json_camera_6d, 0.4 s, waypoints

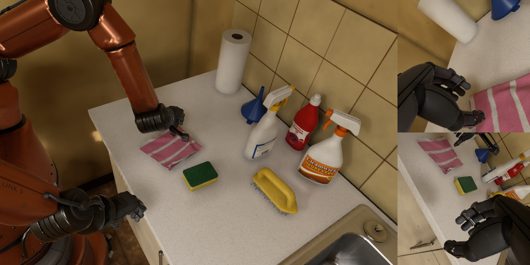R -169 193 660, -8 68 73, 65 -52 55, 27, tips 13 19 105, 18 59 105, 3 59 105, -11 59 102. L -71 -15 949, -1 54 84, -34 79 -51, 35, tips 12 -16 105, 18 -64 105, 3 -63 105, -10 -63 102. Camera 768, 8 -68 -73
{"right": {"position": [-0.169, 0.193, 0.660], "rotation": [-0.757, -0.519, 0.397, 0.648, -0.522, 0.554], "gripper": 0.027, "thumb": [0.013, 0.019, 0.105], "index": [0.018, 0.059, 0.105], "middle": [0.003, 0.059, 0.105], "ring": [-0.011, 0.059, 0.102]}, "left": {"position": [-0.071, -0.015, 0.949], "rotation": [0.942, 0.289, -0.172, -0.336, 0.794, -0.507], "gripper": 0.035, "thumb": [0.012, -0.016, 0.105], "index": [0.018, -0.064, 0.105], "middle": [0.003, -0.063, 0.105], "ring": [-0.010, -0.063, 0.102]}}

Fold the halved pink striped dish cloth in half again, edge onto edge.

{"right": {"position": [-0.169, 0.193, 0.659], "rotation": [-0.757, -0.519, 0.397, 0.648, -0.522, 0.554], "gripper": 0.027, "thumb": [0.012, 0.019, 0.104], "index": [0.018, 0.060, 0.105], "middle": [0.003, 0.059, 0.105], "ring": [-0.011, 0.059, 0.102]}, "left": {"position": [-0.073, -0.044, 0.992], "rotation": [0.706, 0.555, -0.440, -0.705, 0.612, -0.359], "gripper": 0.035, "thumb": [0.013, -0.016, 0.104], "index": [0.018, -0.064, 0.105], "middle": [0.003, -0.064, 0.106], "ring": [-0.010, -0.064, 0.102]}}
